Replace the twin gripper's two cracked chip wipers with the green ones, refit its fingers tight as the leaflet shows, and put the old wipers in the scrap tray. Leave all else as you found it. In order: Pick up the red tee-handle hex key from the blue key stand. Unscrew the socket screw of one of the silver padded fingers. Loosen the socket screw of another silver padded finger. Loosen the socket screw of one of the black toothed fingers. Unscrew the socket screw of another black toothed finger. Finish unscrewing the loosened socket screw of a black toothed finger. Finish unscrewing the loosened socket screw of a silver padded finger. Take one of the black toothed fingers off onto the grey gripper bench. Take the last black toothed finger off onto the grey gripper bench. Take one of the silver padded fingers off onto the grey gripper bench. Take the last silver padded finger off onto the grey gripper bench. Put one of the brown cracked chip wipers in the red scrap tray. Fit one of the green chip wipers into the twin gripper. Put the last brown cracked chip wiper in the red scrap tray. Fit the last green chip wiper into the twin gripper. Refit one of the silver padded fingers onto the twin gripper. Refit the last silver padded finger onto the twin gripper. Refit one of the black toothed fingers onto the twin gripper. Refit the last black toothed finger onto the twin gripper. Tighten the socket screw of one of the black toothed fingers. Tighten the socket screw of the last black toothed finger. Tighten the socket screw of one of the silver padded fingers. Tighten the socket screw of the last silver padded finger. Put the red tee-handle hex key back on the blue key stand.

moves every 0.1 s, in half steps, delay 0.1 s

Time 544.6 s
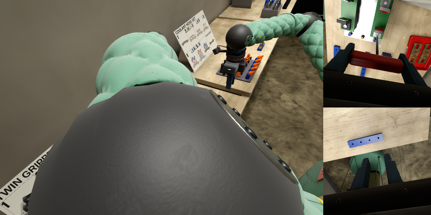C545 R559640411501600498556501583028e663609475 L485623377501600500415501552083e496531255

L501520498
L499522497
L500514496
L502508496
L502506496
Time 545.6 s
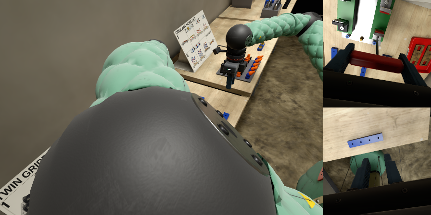C545 R559640411501600498556501583028e663609475 L484629376501600500415500552083e495533256

L501498498499544502500
L501498498499588502500
L499498497498606499500e437560497
L499498497501612498500
L500498496501608498500e445560499
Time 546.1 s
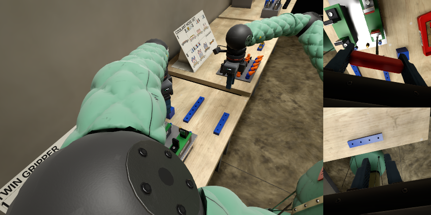C545 R559640411501600498556501583028e663608475 L484629377500600499460501591083e487540255

L502498496500610500500
L502498496500610500500
L502498496500608500500e455558506
L500498496501610498500
L499498497498610499500e462556511
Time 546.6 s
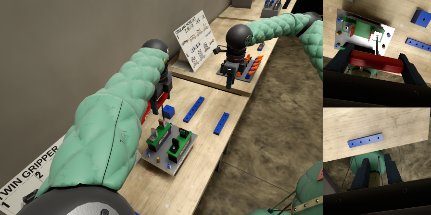C545 R559640411501600498556501583028e664609475 L484629377499600499555501584083e475553252

L499498497498612499500
L501500498498610499500e468554512
L502500496500610500500
L500500496500610500500e473550511
L499500497500610500500
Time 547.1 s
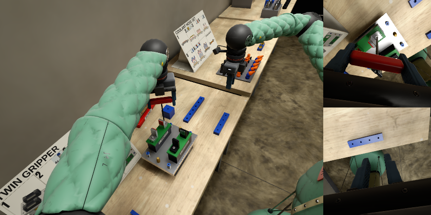C545 R559640411501600498556501583028e663609475 L484629377499600500600501499083e467566251

L501500498500610500500e475548515
L501500498499610502500
L502500496499608502500e480544515
L502500496500608500500
L502498496500602500500e484538515
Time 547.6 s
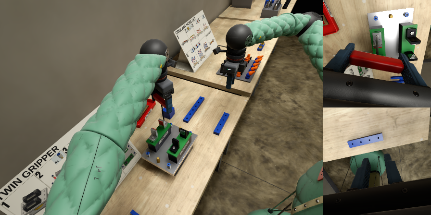C545 R559640411501600498556501583028e664609475 L484629377499600501553501415083e461577252

L502496496500558500500
L504488497499508502500
L501472498499476502500
L501456498500460500500
L501468498500432500500e514472507
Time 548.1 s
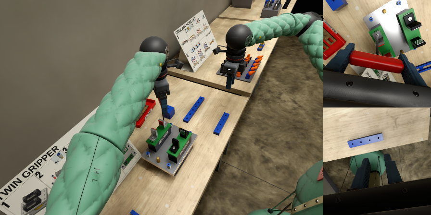C545 R559640411501600498556501583028e664608475 L484626377499600500531501405083e460579253

L499488497500406500500e517468506
L499496497502394501500e518466504
L500496496502390501500
L502496496502390501500e520464505
L501496498503390499500
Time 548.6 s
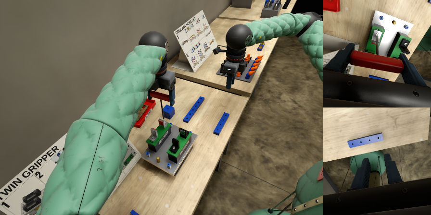C545 R559640411501600498556501583028e664609475 L484623377499600500593501464083e465570252

L499496497501392498500e523462508
L498498495500388500500
L501496494500388500500
L503496495502396501500e526462510
L502496496502436501500
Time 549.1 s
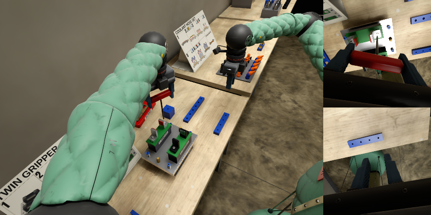C545 R559640411501600498556501583028e664609475 L484623377500600499581501558083e472558251

L502496496500474500500
L500498496
hold
hold
hold
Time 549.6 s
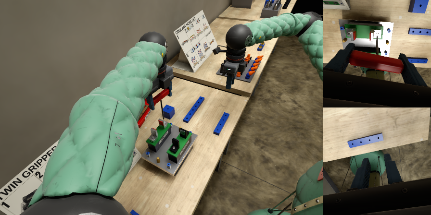C545 R559640411501600498556501583028e663608475 L484623377500600499568501573083e474554251

L501508498
L501520498
L501522498
L501514498
L503508499
L504506497
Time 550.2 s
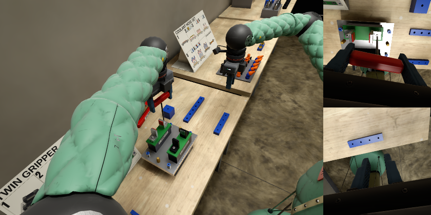C545 R559640411501600498556501583028e664608475 L484627377500600499568501573083e473556251

L502506496
L502506496
L501504498
hold
hold
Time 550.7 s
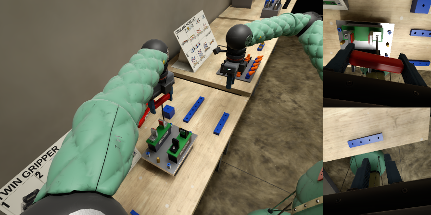C545 R559640411501600498556501583028e664608475 L484629377499600499568501573083e473556252

hold
L501500498500540500500
L501500498500582500500e473542510
L501498498501600498500
L502498496501600498500e471550506
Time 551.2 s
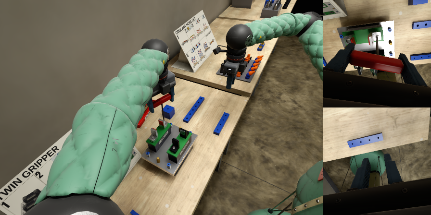C545 R559640411501600498556501583028e664609475 L484629377499600498585502552083e471559252

L502498496503588499500
L502498496503574499500
L501498498500562500500e483530512
L501498498500556500500
L502498496500554500500
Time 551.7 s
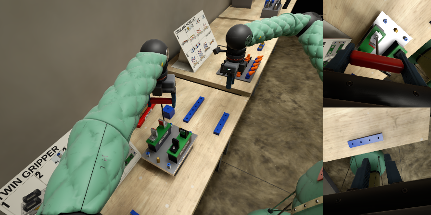C545 R559640411501600498556501583028e664609475 L484629377499600500598501482083e466568252

L502498496501554498500
L501498498500554500500e488526512
L501498498500554500500
L501498498500554500500
L501498498500550500500
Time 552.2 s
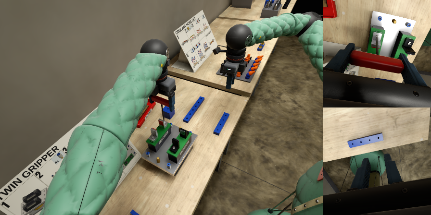C545 R559640411501600498556501583028e664609475 L484629377499600500580501440083e463573252

L501498498500534500500
hold
L501498498502508501500
hold
L501496498500502500500
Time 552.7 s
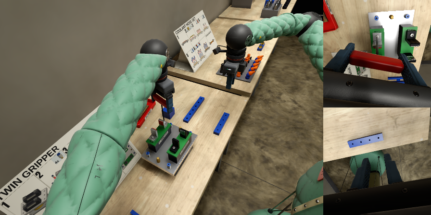C545 R559640411501600498556501583028e664609475 L484629377499600500565501424083e462576253

L502490496500490500500e503494508
L502480496500474500500e508484506
L503458495502464501500e513476506
L500444491502462501500e515472501
L483446466502462501500e509478476
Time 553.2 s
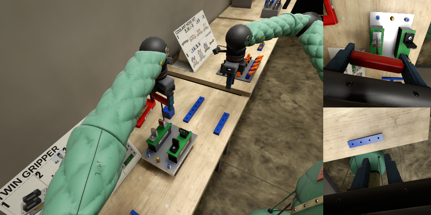C545 R559640411501600498556501583028e664609475 L484626377499600500576501435083e463572252

L463462438500462500500e502490448
L447480420500462500500e497502432
L445496419500462500500e497510432
L461514442500462500500e495512454
L479528466500456500500e497510479
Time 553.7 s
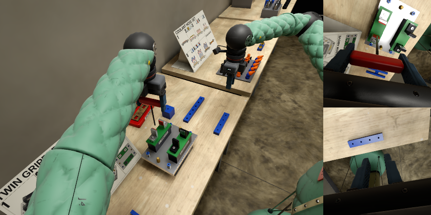C545 R559640411501600498556501583028e663608475 L475618363499600501593502465083e465569236

L494522489498436499500e503494499
L500508496500412500500e512478508
L504496497500398500500e518468508
L503496495502396501500
L500494496502396501500e519466511
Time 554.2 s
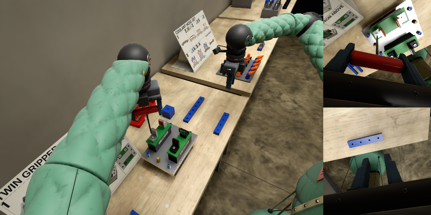C545 R559640411501600498556501583028e664609475 L472622359499600499596501529083e468565232

L499496497500396500500
L501496498500398500500e523462517
L501498498500396500500
L501496498502396501500e530460516
L502496496502396501500
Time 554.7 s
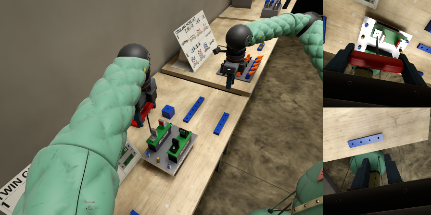C545 R559640411501600498556501583028e664609475 L472622358500600499533501594083e474554232

L502496496500398500500
L500496496500396500500e534456522
L500498496500394500500
L502496496500404500500
L499496497500438500500
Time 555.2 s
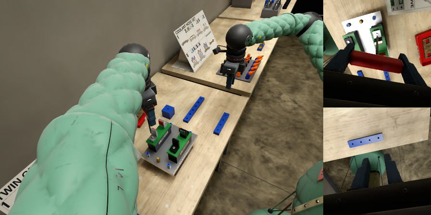C545 R559640411501600498556501583028e664609475 L472622358500600499442501582083e484542234

L499496497
hold
hold
L502498496502486501500e489510510
L504498497502472501500e482518509
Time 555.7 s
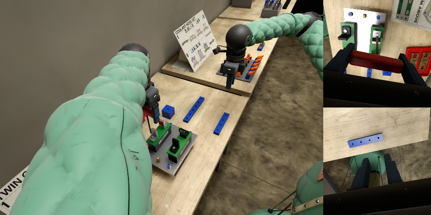C545 R559640411501600498556501583028e663609475 L472622358501600499423501563083e487539236

L504508497500464500500
L501520498500462500500
L501520498500462500500
L502514496500466500500
L502506496500478500500
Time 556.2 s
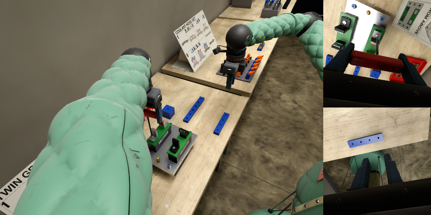C545 R559640411501600498556501583028e664609475 L472626358500600500407500537083e487538237

L502504496
L502504496
L502506496
hold
hold
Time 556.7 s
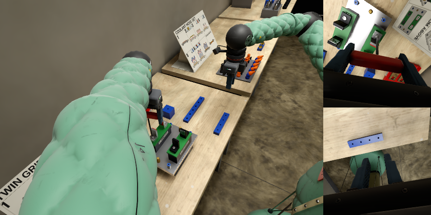C545 R559640411501600498556501583028e664609475 L472628358500600500404500528083e488538237

hold
L502498496500542500500
L502498496500586500500
L500498496499604497500
L500500496499608497500
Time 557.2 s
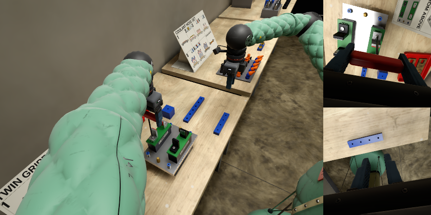C545 R559640411501600498556501583028e664609475 L472628358499600500422500563083e485541236

L502500496499604497500e453556500
L502500496500606500500
L502500496500606500500
L501500498499608497500e462554506
L501498498499604497500
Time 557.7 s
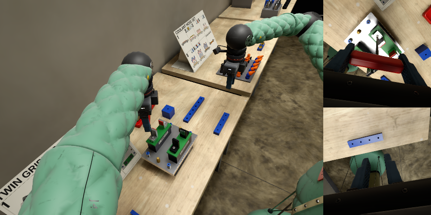C545 R559640411501600498556501583028e664609475 L472628358499600499508501600083e474555233

L501498498499604497500
L501498498501606498500e469550510
L503498499501606498500
L503498499501606498500e475542510
L501498498501606498500
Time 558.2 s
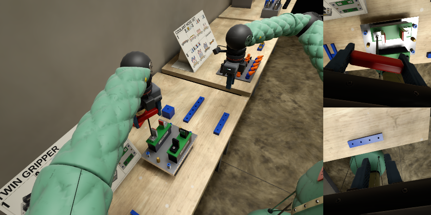C545 R559640411501600498556501583028e664609475 L472628359498600499586502551083e467566232

L501500498501606498500
L502500496501606498500e476546509
L502500496501606498500
L502500496501606498500e481540511
L501500498500606500500
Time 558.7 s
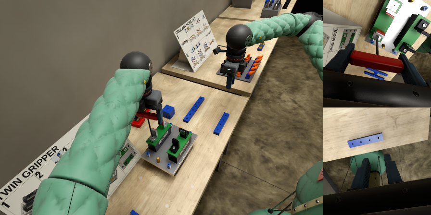C545 R559640411501600498556501583028e664609475 L472628359498600500591501458083e461576233

L504500497500606500500
L504500497500608500500e482538514
L502500496501604498500
L502500496499604497500e485536513
L502500496499606497500
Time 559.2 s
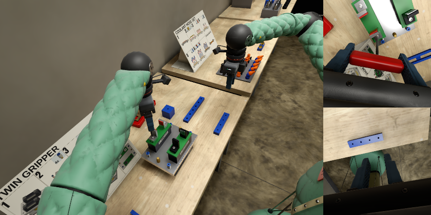C545 R559640411501600498556501583028e664609475 L472628359499600501518501402083e458584233

L504498497498608499500e486534516
L504498497500606500500
L502498496500608500500e489532515
L502498496499596497500
L501496498499556497500
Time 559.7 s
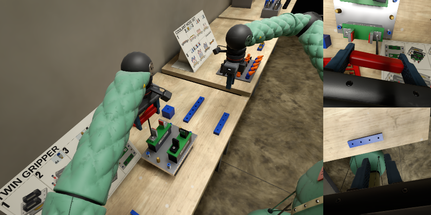C545 R559640411501600498556501583028e664609475 L473628359499600501429500430083e455592235

L503490499500508500500
L503474499500478500500
L501458498502460501500e507476508
L499466497502430501500e510470502
L500486496501402498500e510472502
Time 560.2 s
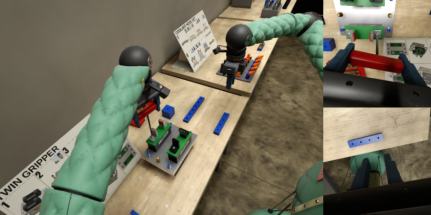C545 R559640411501600498556501583028e664609475 L473623359499600501433500425083e455591236

L499496497501388498500e510474502
L499498497502386501500
L501496498502388501500e511472501
L502496496502388501500
L502494496500384500500e514468504
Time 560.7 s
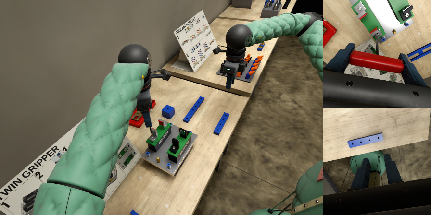C545 R559640411501600498556501583028e664609475 L472623359499600501528501404083e459582234

L502496496500386500500
L499496497500384500500e515466505
L501496498502388501500
L502496496502388501500e515468505
L502498496502386501500
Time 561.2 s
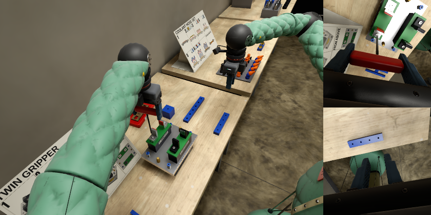C545 R559640411501600498556501583028e664609475 L472622359499600500597501475083e463573233

L500496496502386501500e518466509
L501496498500386500500e522462510
L502496496501386498500
L500496496502386501500e524460509
L501496494502388501500
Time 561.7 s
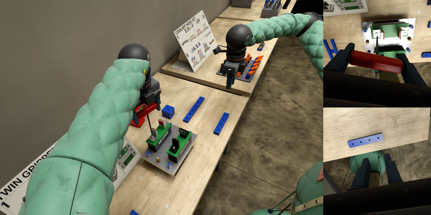C545 R559640411501600498556501583028e664609475 L472622359500600499570501571083e469562232

L501496494500388500500e528458515
L502498496500386500500
L501496498500386500500e532454522
L501498498500386500500
L502496496502384501500
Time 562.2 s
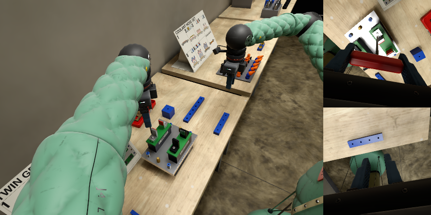C545 R559640411501600498556501583028e664609475 L472622358500600499475501597083e478550233

L502498496502386501500e542452524
L500496496500394500500
L499496497500434500500
L499496497
L500498496500496500500
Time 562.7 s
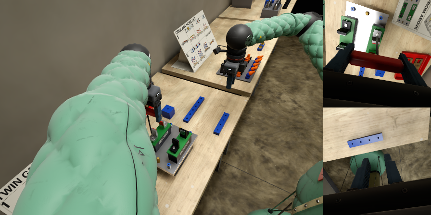C545 R559640411501600498556501583028e664609475 L472622358500600500412500548083e488538236

L500498496
L502500496500498500500
L501508498500490500500
L502518496500480500500
L502520496500476500500
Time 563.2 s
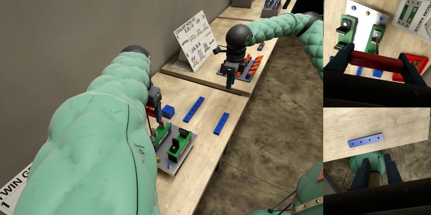C545 R559640411501600498556501583028e664609475 L472624358500600500410500543083e489537236

L502514496502478501500
L501506498502486501500
L501504498
L501504498
L501506498
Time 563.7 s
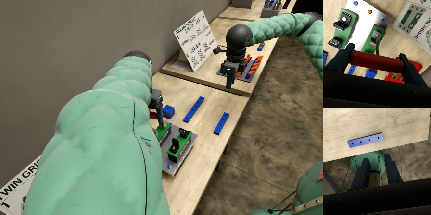C545 R559640411501600498556501583028e664609475 L472628358500600500405500531083e490536238

hold
hold
L501500498501542498500
L503500499501586498500
L501498498501606498500e446558492
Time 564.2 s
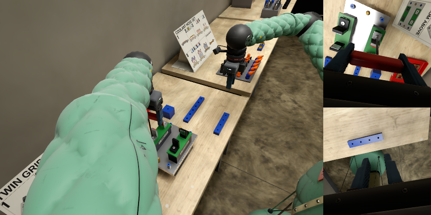C545 R559640411501600498556501583028e664609475 L472628359500600499413500549083e488538238

L502498496502606496500
L502498496503608499500
L504498497503608499500e454558498
L503500499501606498500
L503500499501606498500
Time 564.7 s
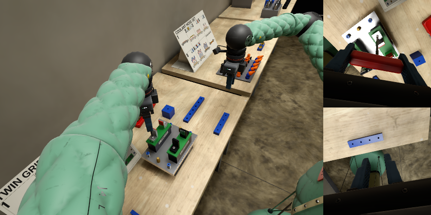C545 R559640411501600498556501583028e664609475 L472628358499600499491501600083e477551234

L501498498501606498500e463554505
L501498498501606498500
L502498496501608498500e467550504
L502498496501606498500
L502500496501604498500e472546509
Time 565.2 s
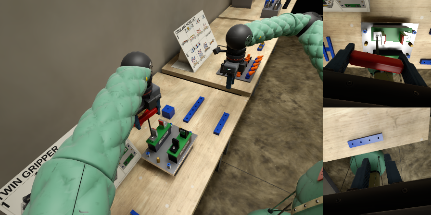C545 R559640411501600498556501583028e664609475 L472628359498600499577502564083e469563233

L501500498499604497500
L503500499499606497500
L504498497501606498500e477544511
L504498497501608498500
L504500497501606498500e481540513
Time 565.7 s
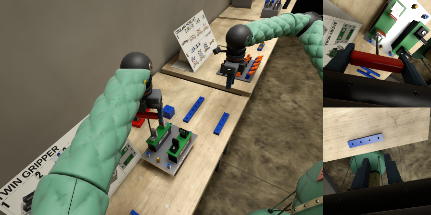C545 R559640411501600498556501583028e664609475 L472628359498600500597502474083e463573232

L503500499499608497500
L504500497501606498500
L502500496501608498500e482540509
L502498496501606498500
L502498496499606497500
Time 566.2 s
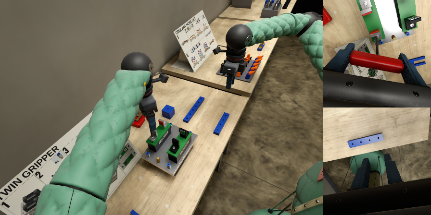C545 R559640411501600498556501583028e664609475 L472628359499600501532501405083e459582233

L501498498498604499500e486536516
L502498496500606500500
L502498496500606500500e488532512
L502498496500604500500
L501498498498598499500
